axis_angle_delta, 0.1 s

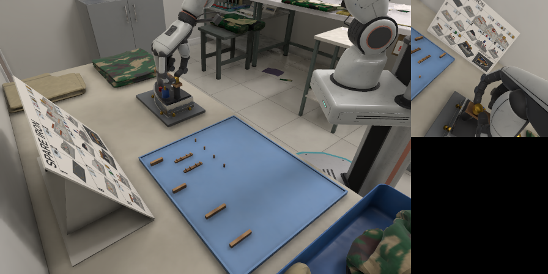R 719 105 132, 0 0 -100, 76 65 0, 1, tips 12 50 155, 37 81 157, 9 64 99, -14 59 88, -31 58 79. Base. Camera 537 955 551, 7 -79 -61, -100 -8 -2

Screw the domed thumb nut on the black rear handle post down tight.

position: 0.0 -0.1 -0.1; gripper: 0.0; thumb: 0.8 0.3 -0.2; index: -0.6 -0.4 -0.3; middle: 0.0 0.0 0.0; ring: 0.0 0.0 0.0; little: 0.0 0.0 0.0
base: 0.0 0.0 0.0
